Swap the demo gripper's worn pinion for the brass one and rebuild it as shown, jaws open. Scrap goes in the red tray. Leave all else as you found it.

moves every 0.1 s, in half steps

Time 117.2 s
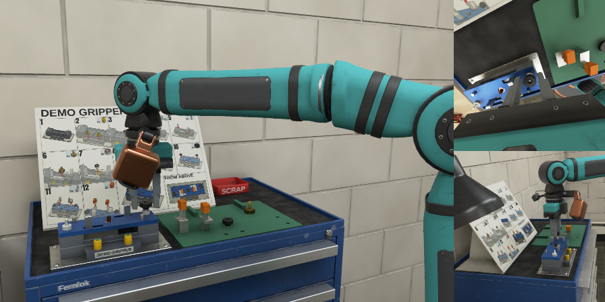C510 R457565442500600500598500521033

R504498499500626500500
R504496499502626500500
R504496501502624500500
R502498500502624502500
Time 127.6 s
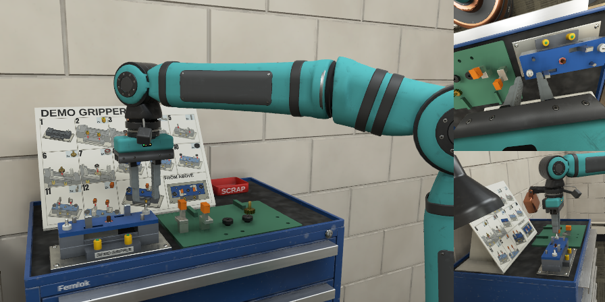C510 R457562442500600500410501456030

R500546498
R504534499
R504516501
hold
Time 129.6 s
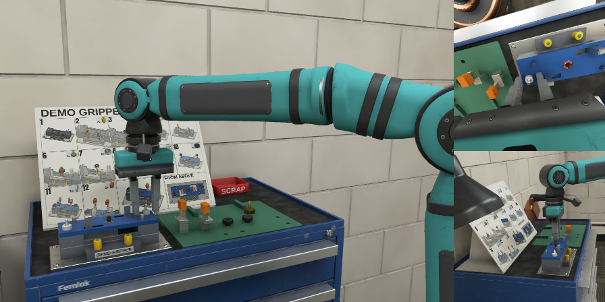C510 R457568442500600500410500456030

hold
hold
R502496498
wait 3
R502482500
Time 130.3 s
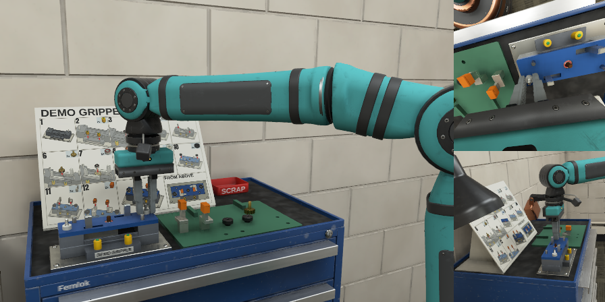C510 R457568442500600500410500457015

R504464501
R506446499
R515442496
R546452491
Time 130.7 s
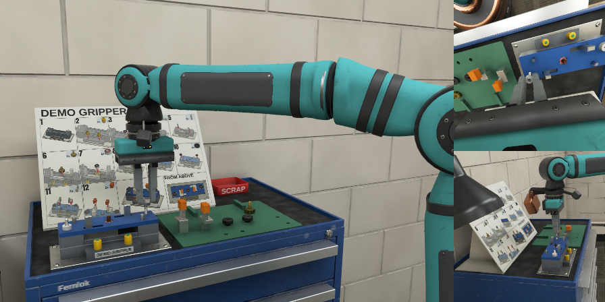C510 R458560442500600500410500457015

R579470486
R606502482
R610536481
R590574483
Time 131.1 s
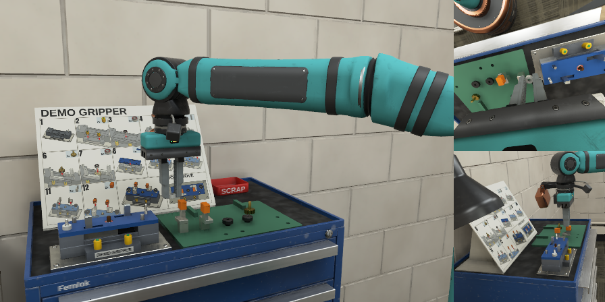C510 R474560439500600500410500457015

R562596489
R533594493
R515578496
R506552499
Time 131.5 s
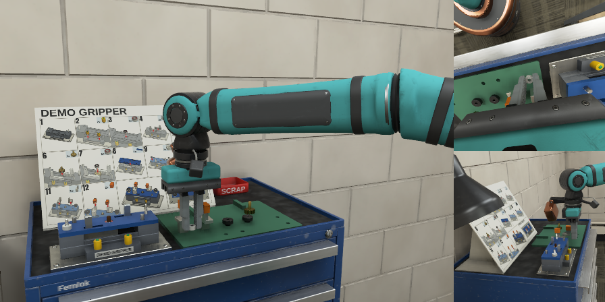C510 R482576438500600500410500457015

R502534498
hold
hold
R502498500
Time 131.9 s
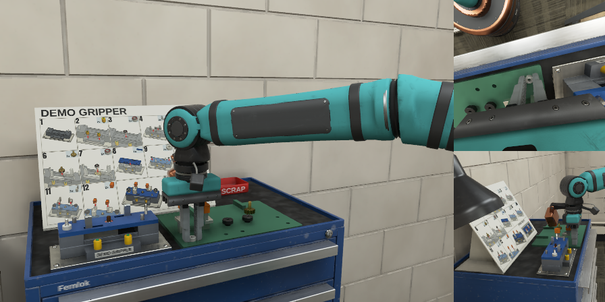C510 R482581438500600500410500457015

hold
hold
R502498498500500500515
R502498498500500500512
hold
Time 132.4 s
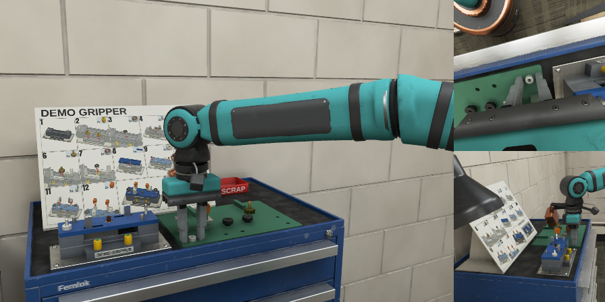C510 R482581438500600500410500457027

hold
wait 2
R502482498
R500462498
R494426497
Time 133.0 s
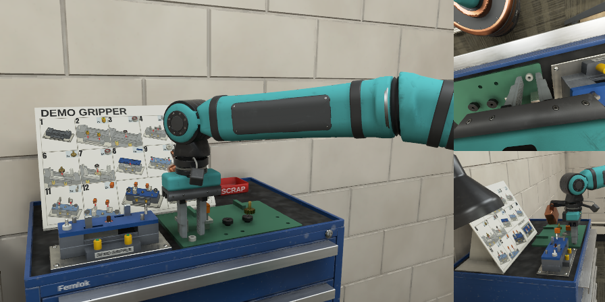C510 R482577438500600500410500457027

R485400494
R462392486
R439402478
R411432472
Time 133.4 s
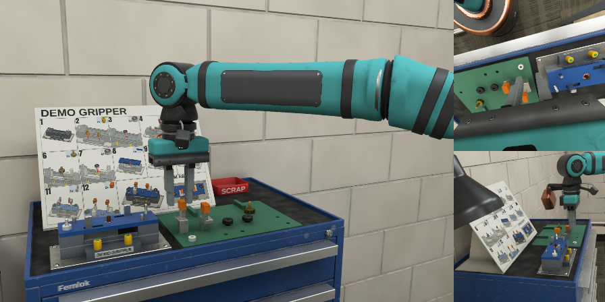C510 R474559435500600500410500457027

R394458466
R384482462
R381492459
R381498459
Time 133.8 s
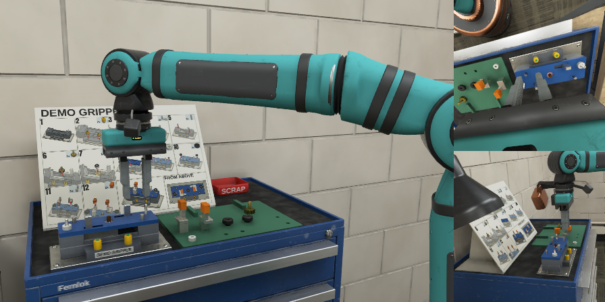C510 R453555429501600500410501457027

R381498459
R383500460
R388502463
R410514470
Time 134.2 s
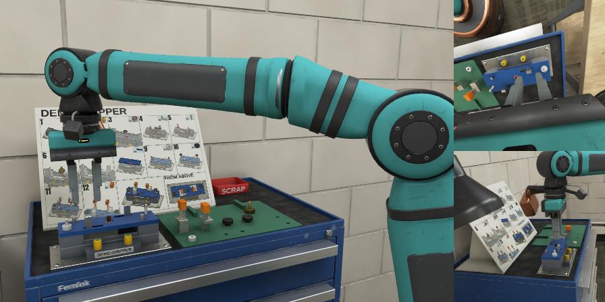C510 R432556422501600500410501457027

R437528478
R467544489
R489552494
R500548498
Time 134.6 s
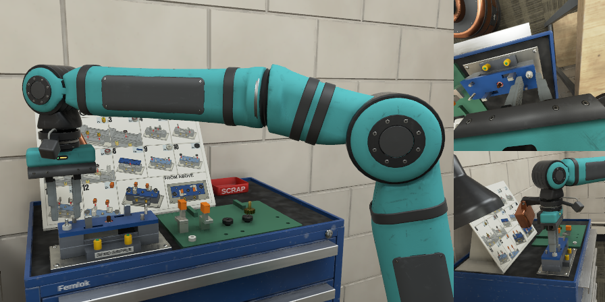C510 R425564420501600500410501457027

R504534499
R504516501
R504506501
hold
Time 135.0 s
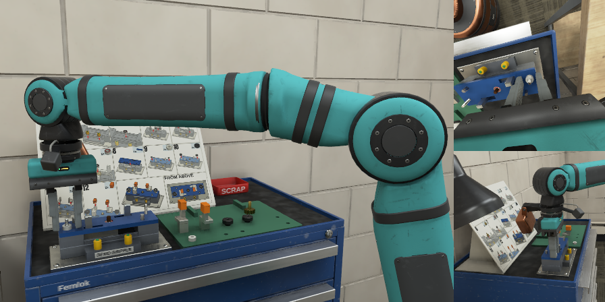C510 R425568420500600500410500457027

hold
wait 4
R502496498500500500473
hold
hold
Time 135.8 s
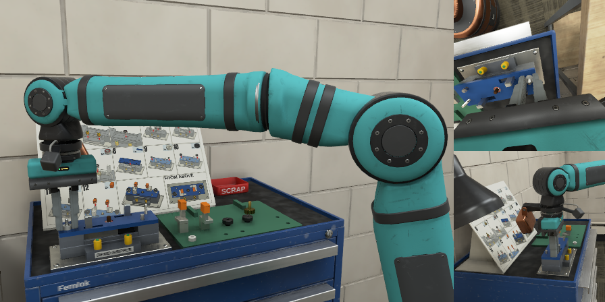C510 R425568420500600500410500457015

hold
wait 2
R502480500
R504464501
R506446501
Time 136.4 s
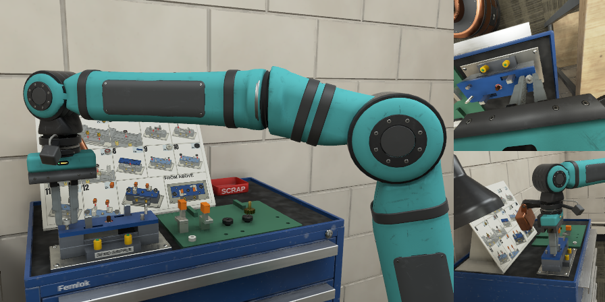C510 R425564420500600500410500457015

R514444502
R544450515
R579464526
R610478537
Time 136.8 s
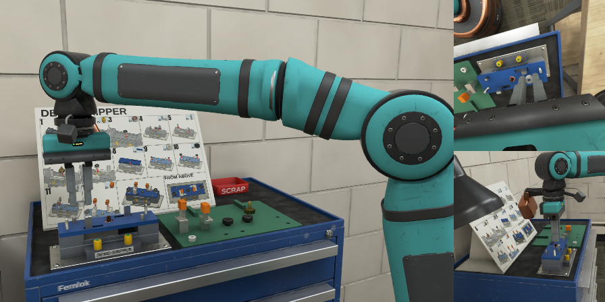C510 R434557423500600500410500457015

R623488541
R629496542
R629498544
R629498544
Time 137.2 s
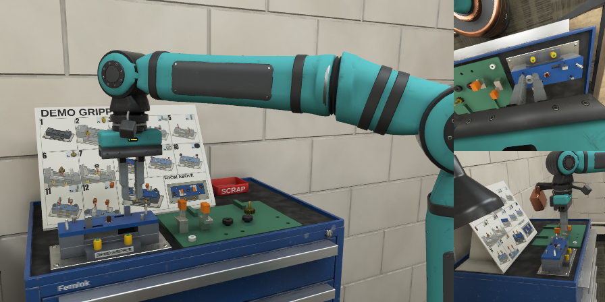C510 R456556431500600499410500457015

R629498544
R631498544
R629502544
R623520541
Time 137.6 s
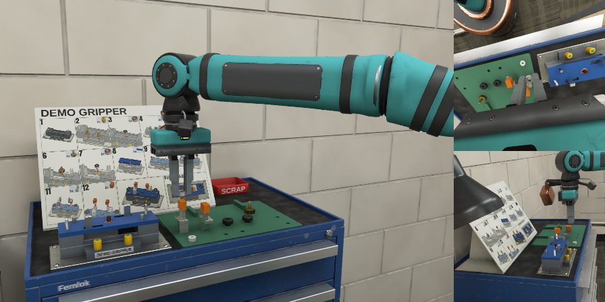C510 R479557439500600499410500457015

R614544538
R589576530
R561596522
R531594511
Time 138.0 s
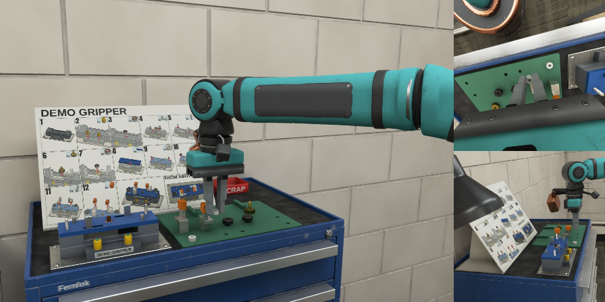C510 R494571444500600499410500457015

R514578504
R504552499
R502532498
R502516498
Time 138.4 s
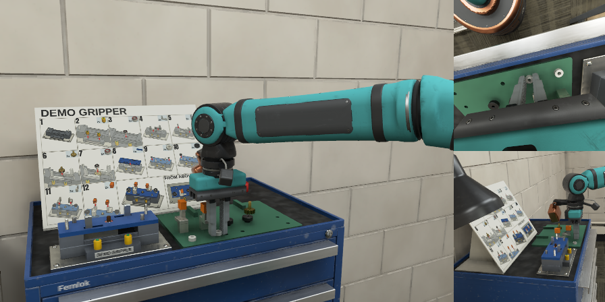C510 R495580444501600500410500457015

hold
hold
R500498498500500500540
R500498498500500500540
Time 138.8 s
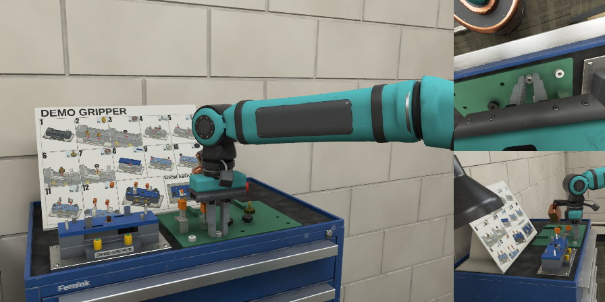C510 R495581444500600500410500457027

R500498498500500500540
R502498498500500500529
hold
hold
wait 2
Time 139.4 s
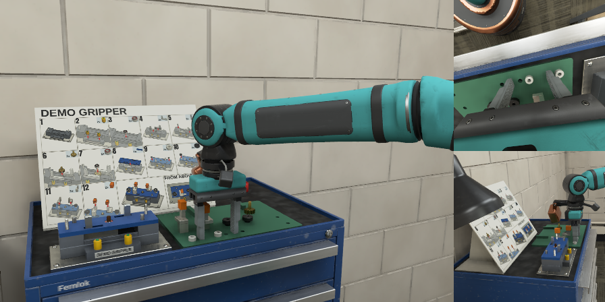C510 R495581444500600500410500457067

R502482500
R500462500500504500500
R494428497500526502500
R485404494500552500500
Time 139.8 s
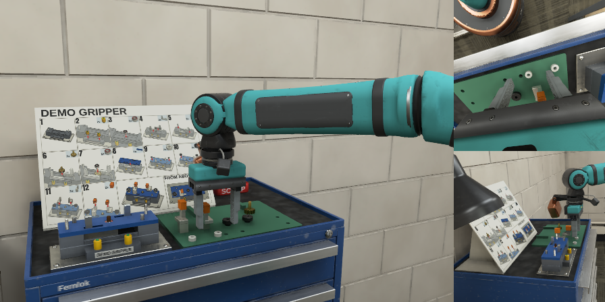C510 R494573444500600500406500465067

R463396488500570500500
R438406484500578500500
R410432478500580500500
R395458474500580500500
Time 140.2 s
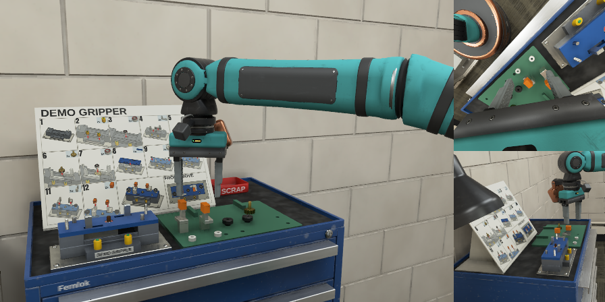C510 R482557441500600500401500512067

R384480468500580500500
R380492467500580500500
R380498467500580500500
R381500470498578500500
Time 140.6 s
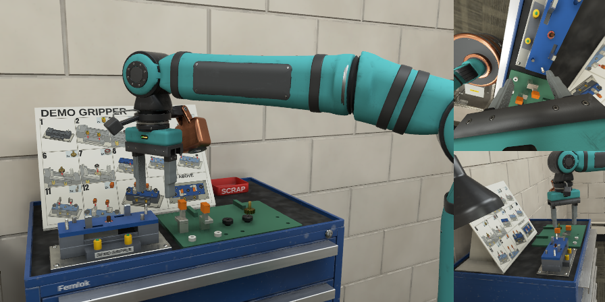C510 R461556436501600501419500559067

R385502470498576502500
R393508471500572502500
R422526478500558502500
R453544487500544502500
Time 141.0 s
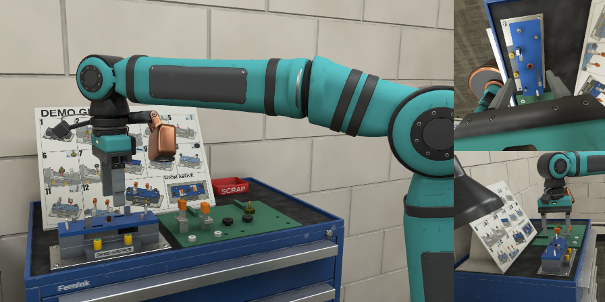C510 R443559431501600501450500586067

R483556495
R496558497500510502500
R500546498
R502534498
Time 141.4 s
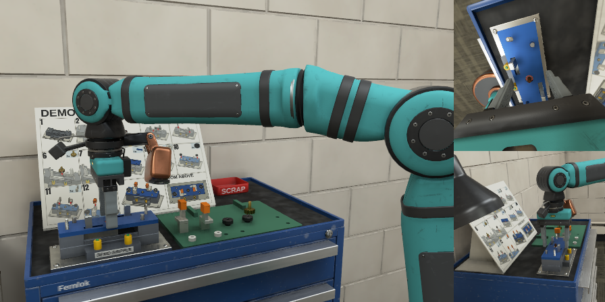C510 R441569431500600500456500590067

R504516501
R504506501500500500500
hold
hold
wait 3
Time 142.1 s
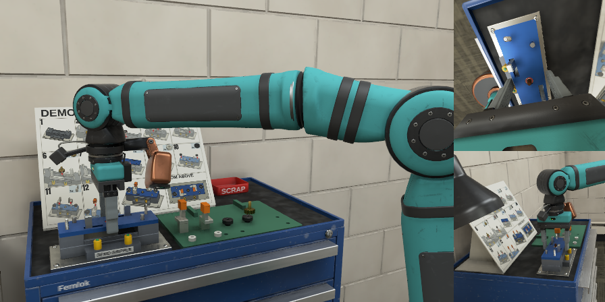C510 R441571431500600500456500590067

R502496498500500500460
R502496498500500500460
R502496500500500500460
R502498500500500500490
R502498500500500500490
R504498499500500500490
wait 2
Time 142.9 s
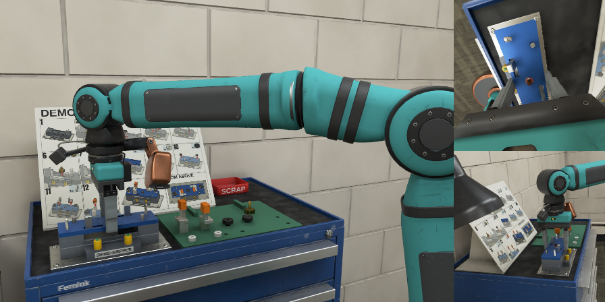C510 R441571431500600500456500590060

hold
R502498500
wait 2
R502484500
R502470500
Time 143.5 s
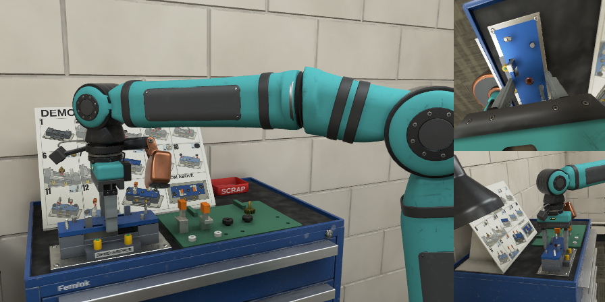C510 R441570431500600500456500590060

R502458498
R504454499
R506450501
R511446508
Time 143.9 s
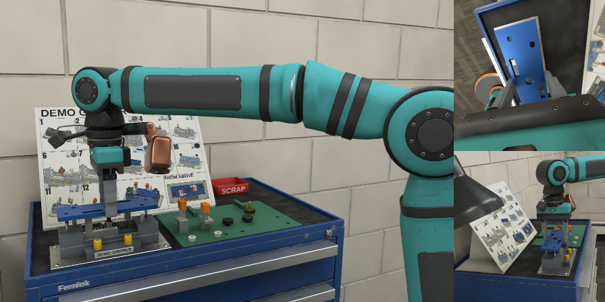C510 R441562431500600500456500590060

R532452531
R556460555
R579474579
R589486591
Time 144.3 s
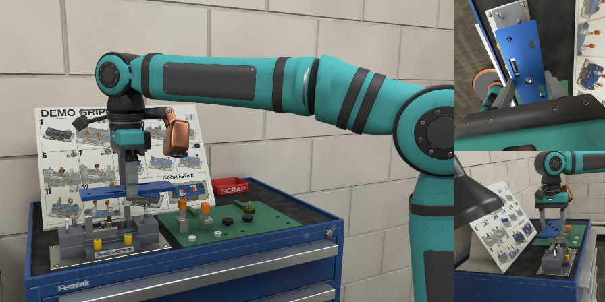C510 R451556441500600500456500590060

R592496597
R594498599
R596496600
R596496598
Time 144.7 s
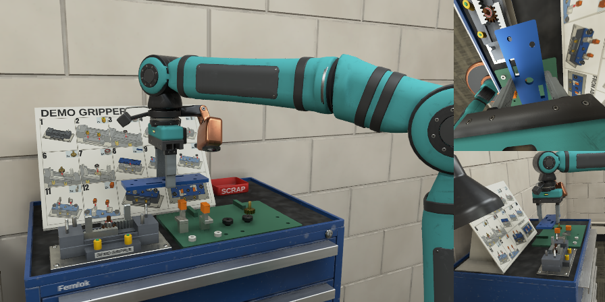C510 R468556459500600500456500590060

R596496598
R596500598
R594514597
R589534591
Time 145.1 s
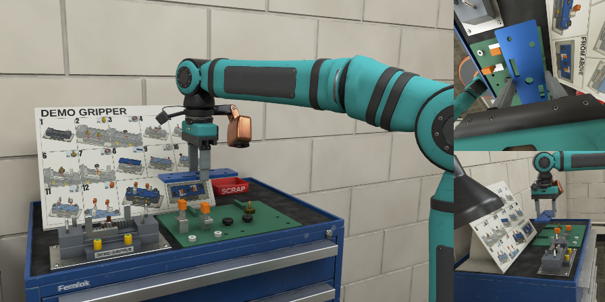C510 R484558477500600500456500590060

R572564574
R551588552
R528590529
R513576510
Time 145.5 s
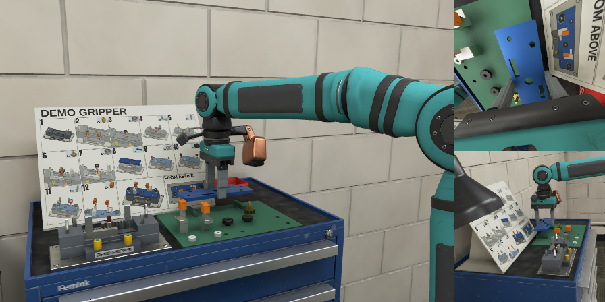C510 R493572486500600500456500590060

R504552501
R502532498
R502516498
hold
